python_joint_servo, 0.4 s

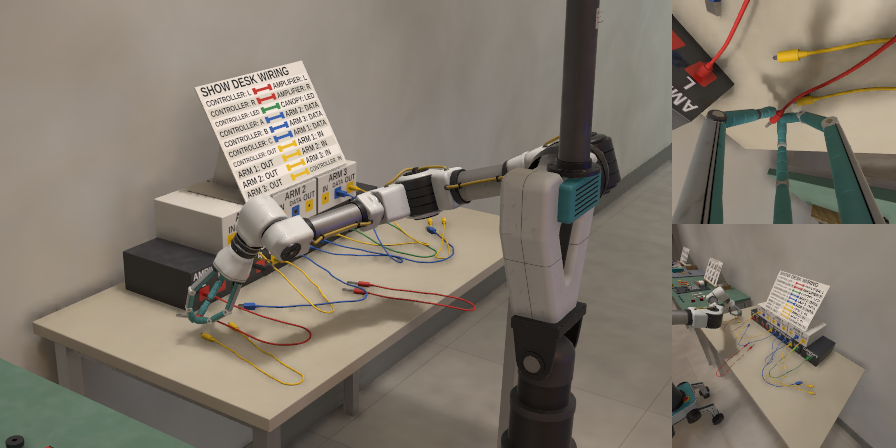R joints 72 5 -88 80 43 -70 -39, 721 170 41, 50 18 -85, -48 87 -9, 7, tips 0 -19 198, -2 0 197, -8 0 200. Torso joints 351. Base. Camera -569 1483 940, 54 -76 -35, -81 -58 1
arm.servo_j([1.263, 0.086, -1.535, 1.392, 0.746, -1.214, -0.689])
arm.gripper.move(0.007)
arm.move_thumb(0.000, -0.019, 0.198)
arm.move_index(-0.002, 0.000, 0.197)
arm.move_middle(-0.008, 0.000, 0.200)
torso.move(0.351)
base.move(0.000, 0.000, 0.000)

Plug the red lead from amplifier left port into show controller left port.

arm.servo_j([1.214, 0.352, -1.465, 1.774, 0.710, -1.311, -0.551])
arm.gripper.move(0.030)
arm.move_thumb(0.000, 0.003, 0.190)
arm.move_index(-0.028, -0.016, 0.182)
arm.move_middle(0.029, -0.017, 0.181)
